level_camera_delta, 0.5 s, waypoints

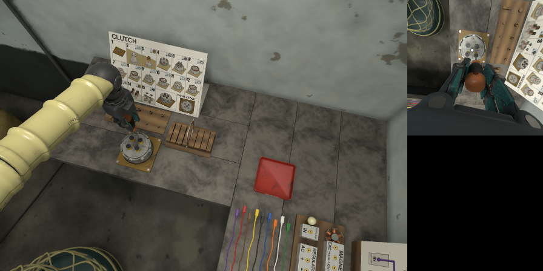R -259 799 409, 1 100 -2, 43 1 90, 31. Base. Camera 1071, 0 91 40, 100 0 0

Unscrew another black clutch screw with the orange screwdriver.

R500503501499386500470 B500500500
